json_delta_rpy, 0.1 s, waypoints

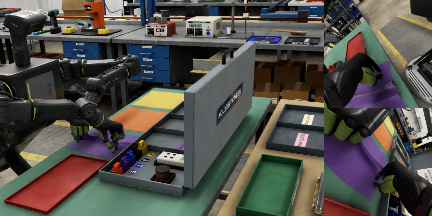R 477 -53 23, 26 0 -97, 1 100 0, 1, tips 15 35 125, 16 58 126, 6 44 74, -10 40 66, -21 39 59. L 296 -31 27, -9 0 -100, 0 100 0, 0, tips 15 -37 124, 16 -57 125, 6 -44 74, -10 -40 65, -21 -39 59. Base. Camera 1276 -1209 679, -43 84 -34, 90 44 -5

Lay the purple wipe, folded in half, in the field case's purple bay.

{"right": {"position": {"x": 0.0, "y": 0.0, "z": -8.0}, "rotation": {"roll": -0.1, "pitch": 0.3, "yaw": 0.0}, "thumb": {"thumb_x": 0.0, "thumb_y": 0.1, "thumb_z": 0.0}, "index": {"index_x": 0.0, "index_y": 0.5, "index_z": -0.1}, "middle": {"middle_x": 0.0, "middle_y": -0.1, "middle_z": 0.0}, "ring": {"ring_x": 0.0, "ring_y": 0.0, "ring_z": 0.1}, "little": {"little_x": 0.8, "little_y": -0.1, "little_z": -0.7}}, "left": {"position": {"x": 0.0, "y": 0.0, "z": -10.0}, "rotation": {"roll": -0.3, "pitch": -0.3, "yaw": 0.1}, "thumb": {"thumb_x": 0.0, "thumb_y": -1.6, "thumb_z": -0.7}, "index": {"index_x": 0.0, "index_y": 1.6, "index_z": -0.7}, "middle": {"middle_x": -0.1, "middle_y": -0.1, "middle_z": 0.1}, "ring": {"ring_x": 0.3, "ring_y": 0.0, "ring_z": 0.6}, "little": {"little_x": 0.0, "little_y": 0.0, "little_z": 0.5}}, "base": {"forward": 0.0, "left": 0.1, "turn_left": 0.0}}
